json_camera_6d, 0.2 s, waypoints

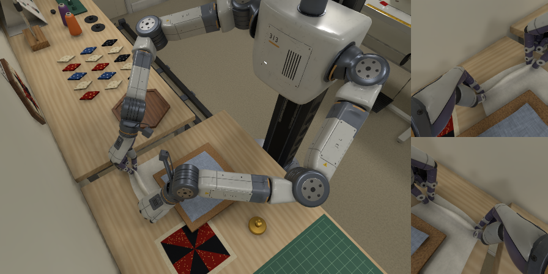R -257 115 953, 20 69 69, -73 57 -37, 0, tips 14 36 125, 17 51 126, 6 44 66, -10 40 58, -21 40 53. L -166 221 876, -9 37 92, 87 -42 25, 0, tips 15 -35 126, 17 -50 125, 6 -44 69, -10 -40 61, -21 -40 55. Base. Camera 859, 0 -58 -81
{"right": {"position": [-0.257, 0.115, 0.953], "rotation": [0.655, 0.434, -0.619, -0.730, 0.575, -0.369], "gripper": 0.000, "thumb": [0.014, 0.036, 0.125], "index": [0.017, 0.051, 0.126], "middle": [0.006, 0.044, 0.066], "ring": [-0.010, 0.040, 0.058], "little": [-0.021, 0.040, 0.053]}, "left": {"position": [-0.166, 0.221, 0.876], "rotation": [-0.481, -0.827, 0.290, 0.872, -0.419, 0.252], "gripper": 0.000, "thumb": [0.015, -0.035, 0.126], "index": [0.017, -0.050, 0.125], "middle": [0.006, -0.044, 0.069], "ring": [-0.010, -0.040, 0.061], "little": [-0.021, -0.040, 0.055]}, "base": [0.000, 0.000, 0.000]}

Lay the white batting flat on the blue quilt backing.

{"right": {"position": [-0.256, 0.114, 0.951], "rotation": [0.648, 0.439, -0.622, -0.736, 0.570, -0.365], "gripper": 0.000, "thumb": [0.016, 0.055, 0.119], "index": [0.020, 0.035, 0.119], "middle": [0.006, 0.044, 0.063], "ring": [-0.010, 0.041, 0.057], "little": [-0.021, 0.041, 0.052]}, "left": {"position": [-0.165, 0.218, 0.874], "rotation": [-0.481, -0.827, 0.290, 0.872, -0.419, 0.252], "gripper": 0.000, "thumb": [0.017, -0.057, 0.119], "index": [0.020, -0.034, 0.119], "middle": [0.006, -0.044, 0.066], "ring": [-0.010, -0.040, 0.058], "little": [-0.021, -0.040, 0.053]}, "base": [0.000, 0.000, 0.000]}
